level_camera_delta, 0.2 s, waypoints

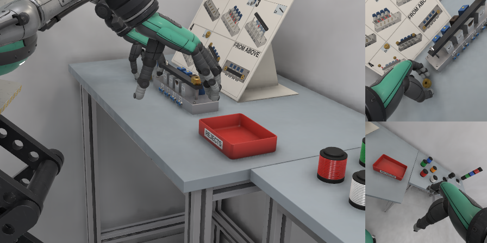R -5 280 851, 0 100 0, 98 0 18, 96, tips 15 -12 123, 21 106 124, 4 106 125, -13 107 122, -28 104 102. L -92 448 1507, 0 100 0, -98 0 -18, 37, tips 15 -21 124, 24 -72 125, 7 -73 125, -10 -40 64, -22 -40 58. Camera 466, 1 36 93, 100 -2 0

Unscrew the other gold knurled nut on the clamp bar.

R500500500 L500499500500500500502t500502500i500498500m499498500r500500502l500500501
